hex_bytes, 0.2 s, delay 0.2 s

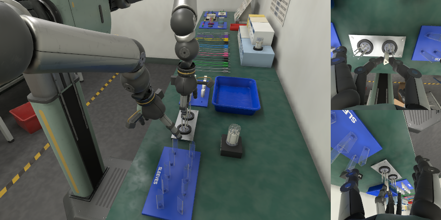R -28 464 561, 24 93 28, -75 0 66, 126, tips 0 -75 145, 23 74 147, 0 74 147, -23 74 147. L 62 460 653, 0 100 2, -28 2 -96, 8, tips 0 15 145, 23 -90 139, 0 -11 146, -23 -90 138. Base. Camera 568, -2 58 81, 100 3 0

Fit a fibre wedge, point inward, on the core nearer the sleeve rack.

8008008008008008000008008008008008008008008008008008008008037FB819800800800FFF800800800800800800800800800800800800800800800
